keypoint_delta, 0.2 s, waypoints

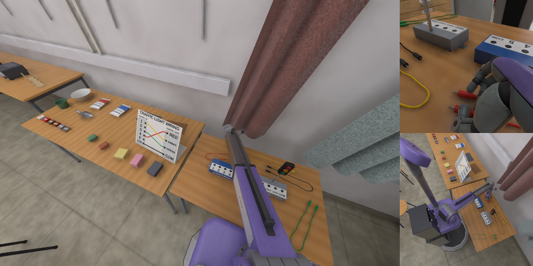R 336 897 561, 59 80 -6, -13 2 -99, 7, tips 17 29 104, 18 66 105, 6 36 87, -9 31 78, -18 32 70. Base. Head 23 49. Camera 926, 0 75 66, 100 0 0

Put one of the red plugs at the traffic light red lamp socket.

R504499501491506497493506506t500501500i500501500m500500501r500500500l500500501 B500500500 E500500
